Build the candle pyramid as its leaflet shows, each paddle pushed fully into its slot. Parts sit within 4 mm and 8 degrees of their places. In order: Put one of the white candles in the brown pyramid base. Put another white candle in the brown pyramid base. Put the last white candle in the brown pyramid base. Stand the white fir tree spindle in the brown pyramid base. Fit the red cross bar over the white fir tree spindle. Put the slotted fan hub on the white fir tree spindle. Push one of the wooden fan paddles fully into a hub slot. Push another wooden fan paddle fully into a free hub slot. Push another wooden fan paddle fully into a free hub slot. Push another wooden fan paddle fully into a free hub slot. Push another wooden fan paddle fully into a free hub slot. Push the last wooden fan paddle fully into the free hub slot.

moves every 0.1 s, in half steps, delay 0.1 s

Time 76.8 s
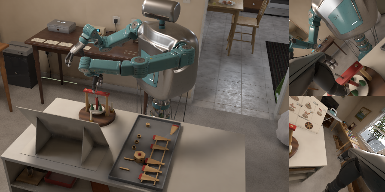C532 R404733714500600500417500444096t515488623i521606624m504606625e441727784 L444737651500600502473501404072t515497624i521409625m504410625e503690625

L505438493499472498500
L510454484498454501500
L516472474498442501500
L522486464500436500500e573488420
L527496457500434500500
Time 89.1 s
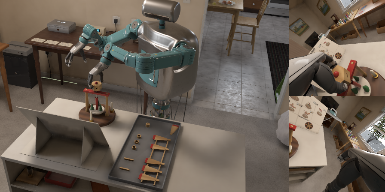C532 R404733714500600500417500444096t515488623i521606624m504606625e441727784 L442734651499600497570502571049t515487624i521424625m504423626e510679616

hold
Lt500493499i500504499m500503499
Lt501500500i500500501m500501500
Lt500501500i500499500m500499500
Lt500501500i500498500m500498500
Lt500502500i500498499m500497500
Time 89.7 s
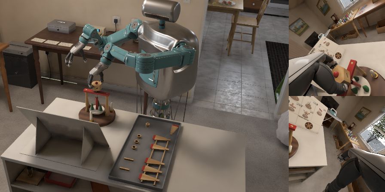C532 R404733714500600500417500444096t515488623i521606624m504606625e441727784 L442734651499600497570502571052t515489624i521423626m504422626e510679616

Lt500502500i500497500m500497500
Lt500507500i500491500m500491500
Lt500505500i500491500
hold
hold
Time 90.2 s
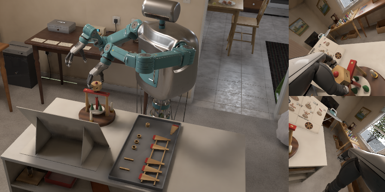C532 R404733714500600500417500444096t515488623i521606624m504606625e441727784 L442735651499600497570502571067t515495624i521413625m504413626e510679616

hold
hold
L500488500
L500464500
L501442497
L504432491496498502500
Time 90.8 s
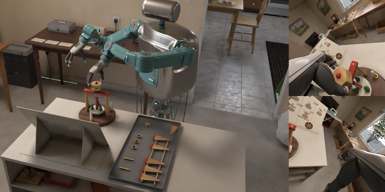C532 R404733714500600500417500444096t515488623i521606624m504606625e441727784 L442730651499600497570502571068t515495624i521412625m504412626e510678616

L517448471496494502500
L533480438495488503500e539482462
L546510414494486501500e550498449
L549528407496488500500e560512442
L550538409497490499500e562518446
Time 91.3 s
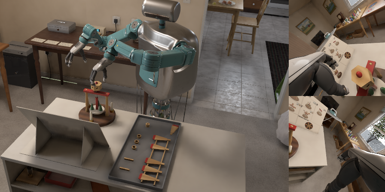C532 R404733714500600500417500444096t515488623i521606624m504606625e441727784 L450723637498600493564507576068t515495624i521412625m504412626e518672609

L551540411497490499500
L551540411497488499500
L551542411500490500500
L549542412500490500500
L552542413499490498500e571520468
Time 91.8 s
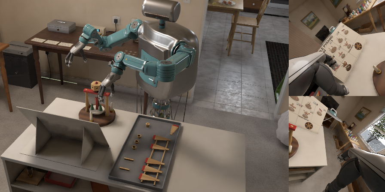C532 R404733714500600500417500444096t515488623i521606624m504606625e441727784 L463734613499600492557507582068t515495624i521412625m504412626e536679596

L552542413499490498500e572514474
L550542414500492500500e574516478
L552542413500492500500e570518482
L552544413500490500500e565520487
L551540411500490500500
